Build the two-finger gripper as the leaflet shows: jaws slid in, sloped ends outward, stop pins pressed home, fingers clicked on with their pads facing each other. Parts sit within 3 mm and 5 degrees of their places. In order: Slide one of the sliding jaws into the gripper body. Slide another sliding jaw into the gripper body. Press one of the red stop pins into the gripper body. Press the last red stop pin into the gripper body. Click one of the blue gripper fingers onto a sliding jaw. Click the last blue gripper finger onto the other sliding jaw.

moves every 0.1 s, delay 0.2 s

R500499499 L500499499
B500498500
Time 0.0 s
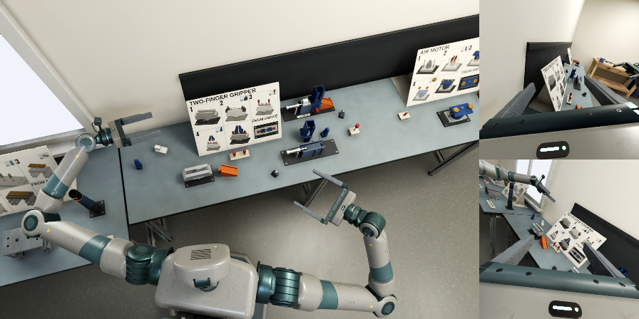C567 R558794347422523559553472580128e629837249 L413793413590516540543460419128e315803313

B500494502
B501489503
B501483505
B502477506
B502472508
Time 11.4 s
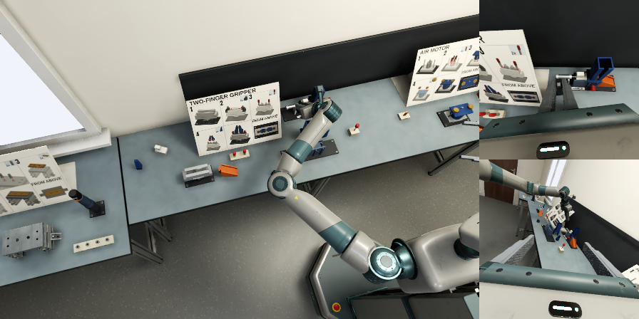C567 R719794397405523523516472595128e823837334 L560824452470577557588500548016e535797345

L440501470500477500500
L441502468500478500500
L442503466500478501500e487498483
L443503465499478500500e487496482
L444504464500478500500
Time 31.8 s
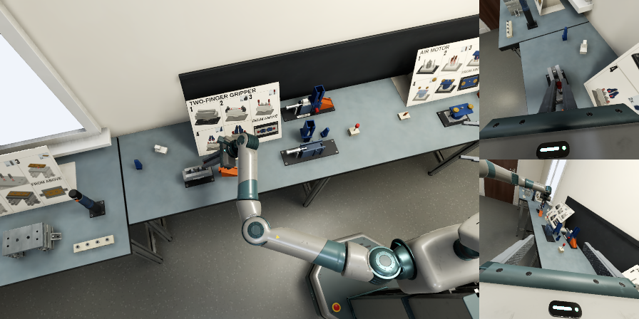C567 R719794396406523523516472595128e823837335 L458837387431573496494500600014e513797305

L502510499
L502515499
L501516499
L500515499
L500513499
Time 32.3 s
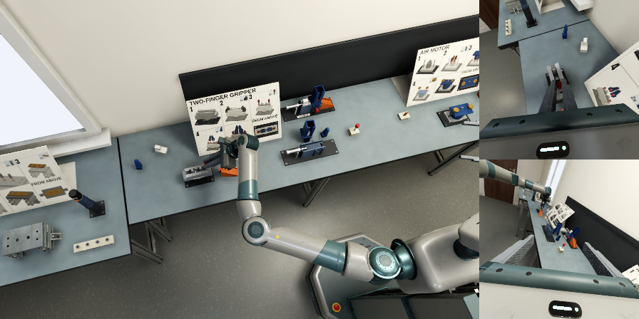C567 R719794396406523523516472595128e823837335 L459841387431573496494500600014e513799305

L501510499
L501510499
L501511499
L501512499
L501511499
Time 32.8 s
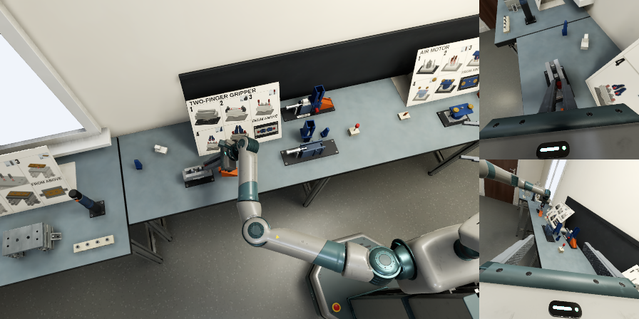C567 R719794396406523523516472595128e823837335 L459845387431572496494499600014e513801305

hold
L501504499
L501501499
L501499499
L501497499
hold
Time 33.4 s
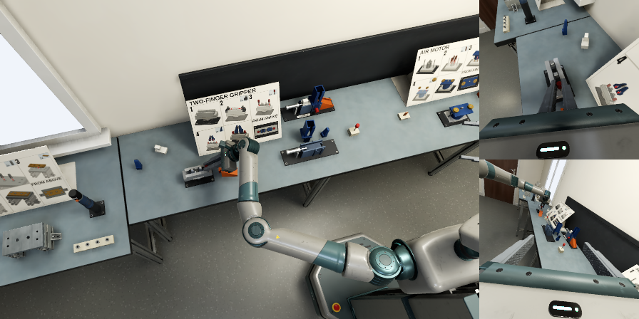C567 R719794396406523523516472595128e823837335 L459847387430572496494500600014e513802305

hold
hold
L502497499500500500516
hold
hold
